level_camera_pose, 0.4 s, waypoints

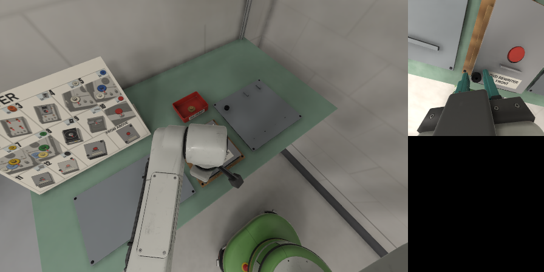R 6 484 109, -1 100 0, 45 0 89, 33. Base. Head -34 64. Camera 542, 0 90 44, 100 0 0
R501621277499600500545500589033 B500500500 E500500

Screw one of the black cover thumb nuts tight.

R501621277499600500545500589025
